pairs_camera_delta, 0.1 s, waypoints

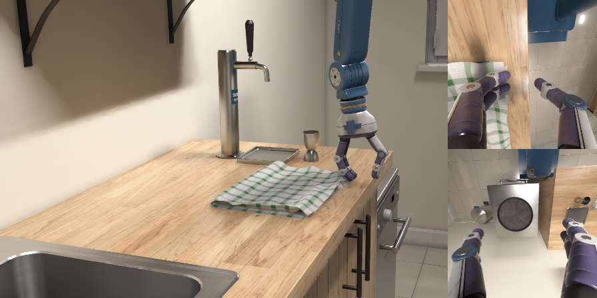R 375 -466 1903, 4 97 23, -40 23 -89, 126, tips 0 -75 146, 12 74 147, -12 74 147. L 326 56 1461, 18 97 15, 85 -7 -53, 39, tips 0 29 145, 12 -27 147, -12 -28 147. Camera 1340, -4 -97 -23

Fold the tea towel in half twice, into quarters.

R: position x=-1 y=-1 z=+1 rotation rx=+0.0 ry=+0.0 rz=+0.1 | L: position x=+0 y=-2 z=+7 rotation rx=-0.3 ry=-0.8 rz=+0.3 grip=+2 thumb thumb_x=+0 thumb_y=+1 thumb_z=+0 index index_x=+0 index_y=-1 index_z=-1 middle middle_x=+0 middle_y=+0 middle_z=+0
